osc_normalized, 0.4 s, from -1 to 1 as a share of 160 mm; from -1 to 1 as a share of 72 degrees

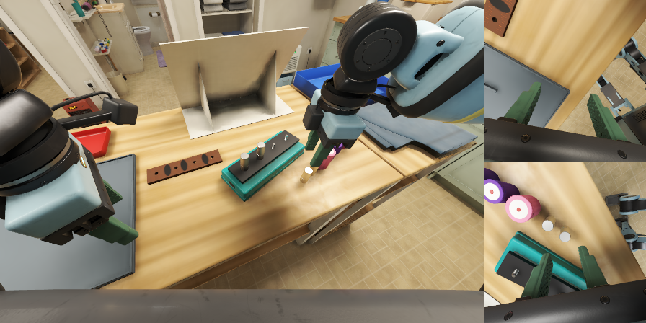R 462 -161 111, 0 0 -100, -100 0 0, 38. L 306 184 145, 0 0 -100, -75 -66 0, 66. Base. Head 0 51. Camera 216 0 381, 63 0 -77, 0 -100 0

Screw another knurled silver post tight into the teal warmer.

[-0.010, -0.043, -0.159, 0.001, 0.001, 0.462, 0.31, 0.000, 0.000, 0.000, 0.000, 0.000, 0.000, -0.20, 0.000, 0.000, 0.000, 0.000, 0.000]
